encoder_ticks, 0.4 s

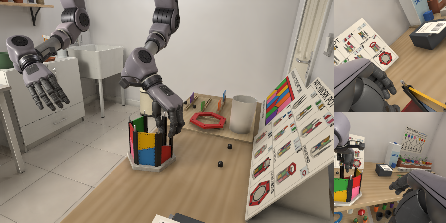R joints -7 -5 76 -124 63 111, 350 12 182, -16 43 -89, 63 73 24, 96, tips 15 -12 123, 26 105 124, 5 106 125, -16 106 122, -40 102 103. L joints -20 -4 84 -52 -61 100, 290 346 118, 5 8 -100, -24 -97 -9, 18, tips 14 -30 124, 22 -63 126, 5 -63 125, -11 -40 66, -27 -38 59. Torso joints 732. Base. Camera 823 561 426, -85 -34 -39, -38 92 2
1971,1996,2913,641,2769,3308,96,15,-12,123,26,105,124,5,106,125,-16,106,122,-40,102,103,1826,1997,3003,1454,1354,3183,18,14,-30,124,22,-63,126,5,-63,125,-11,-40,66,-27,-38,59,732,0,0,2048

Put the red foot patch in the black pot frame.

1971,1996,2913,641,2769,3308,96,15,-12,123,26,105,124,5,106,125,-16,106,122,-40,102,103,1815,1993,3048,1465,1335,3152,18,15,-30,124,22,-64,126,5,-63,125,-11,-40,68,-27,-38,59,732,0,0,2048
